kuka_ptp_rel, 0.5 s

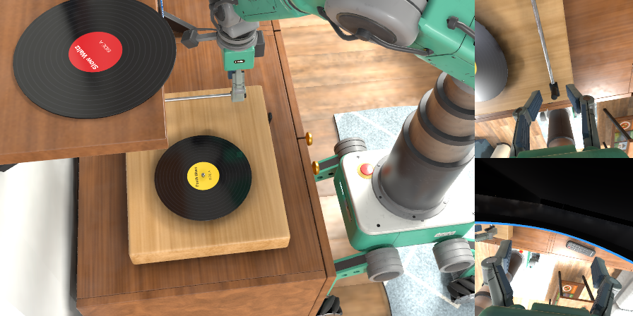R joints 150 10 8 100 -16 -51 12, 509 -297 290, 0 0 -100, 0 -100 0, 116. L joints 121 -15 43 87 -41 -46 67, 449 -61 123, 0 0 -100, -1 -100 0, 44. Torso joints 229. Camera 554 585 956, -9 -50 -86, -99 14 2

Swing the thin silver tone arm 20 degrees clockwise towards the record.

R: PTP_REL {A1 -0.03, A2 0.00, A3 0.00, A4 -0.05, A5 0.01, A6 -0.03, A7 -0.01}
L: PTP_REL {A1 -0.58, A2 0.01, A3 0.10, A4 -0.41, A5 -0.45, A6 -0.24, A7 0.16}
L: GRIP(7.5)
